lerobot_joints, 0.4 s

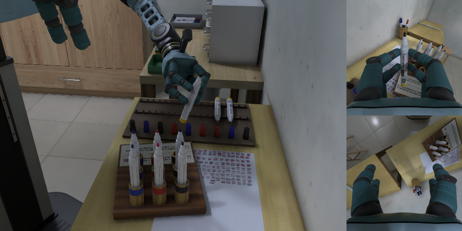R joints 92 36 -66 77 86 -115 -50, 536 -220 1138, 0 0 -100, 0 100 0, 112, tips 19 -66 131, 19 66 131, -19 66 131, -19 -66 131. L joints 2 60 -33 113 104 -4 46, 513 170 922, 74 -63 -26, -60 -78 19, 11, tips 19 14 130, 19 -14 131, -19 -14 130, -19 13 131. Torso joints 722. Base. Camera 822 -383 1241, -47 72 -51, 84 55 0
{"right_j1.pos": 92.3, "right_j2.pos": 36.5, "right_j3.pos": -65.8, "right_j4.pos": 77.5, "right_j5.pos": 86.0, "right_j6.pos": -115.3, "right_j7.pos": -49.5, "right_grip.pos": 100, "right_thumb_x.pos": 18.6, "right_thumb_y.pos": -65.9, "right_thumb_z.pos": 131.2, "right_index_x.pos": 18.6, "right_index_y.pos": 65.7, "right_index_z.pos": 131.2, "right_middle_x.pos": -18.6, "right_middle_y.pos": 65.7, "right_middle_z.pos": 131.2, "right_ring_x.pos": -18.6, "right_ring_y.pos": -65.7, "right_ring_z.pos": 131.2, "left_j1.pos": 2.4, "left_j2.pos": 60.2, "left_j3.pos": -33.1, "left_j4.pos": 112.8, "left_j5.pos": 103.8, "left_j6.pos": -4.3, "left_j7.pos": 46.4, "left_grip.pos": 10, "left_thumb_x.pos": 18.6, "left_thumb_y.pos": 13.5, "left_thumb_z.pos": 130.4, "left_index_x.pos": 18.6, "left_index_y.pos": -13.7, "left_index_z.pos": 131.2, "left_middle_x.pos": -18.6, "left_middle_y.pos": -14.0, "left_middle_z.pos": 130.5, "left_ring_x.pos": -18.6, "left_ring_y.pos": 13.3, "left_ring_z.pos": 130.8, "t1.pos": 722.1, "forward.pos": 0.0, "left.pos": 0.0, "turn_left.pos": 0.0}

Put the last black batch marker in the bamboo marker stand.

{"right_j1.pos": 92.2, "right_j2.pos": 36.4, "right_j3.pos": -66.0, "right_j4.pos": 77.3, "right_j5.pos": 85.9, "right_j6.pos": -115.1, "right_j7.pos": -49.6, "right_grip.pos": 100, "right_thumb_x.pos": 18.6, "right_thumb_y.pos": -65.8, "right_thumb_z.pos": 131.2, "right_index_x.pos": 18.6, "right_index_y.pos": 65.7, "right_index_z.pos": 131.2, "right_middle_x.pos": -18.6, "right_middle_y.pos": 65.7, "right_middle_z.pos": 131.2, "right_ring_x.pos": -18.6, "right_ring_y.pos": -65.7, "right_ring_z.pos": 131.2, "left_j1.pos": -9.0, "left_j2.pos": 19.4, "left_j3.pos": -14.9, "left_j4.pos": 102.8, "left_j5.pos": 110.5, "left_j6.pos": -15.9, "left_j7.pos": 13.1, "left_grip.pos": 0, "left_thumb_x.pos": 18.6, "left_thumb_y.pos": 2.8, "left_thumb_z.pos": 125.8, "left_index_x.pos": 18.6, "left_index_y.pos": 3.0, "left_index_z.pos": 124.4, "left_middle_x.pos": -18.6, "left_middle_y.pos": 0.9, "left_middle_z.pos": 123.7, "left_ring_x.pos": -18.6, "left_ring_y.pos": -2.4, "left_ring_z.pos": 123.7, "t1.pos": 723.1, "forward.pos": -0.1, "left.pos": 0.0, "turn_left.pos": 0.0}
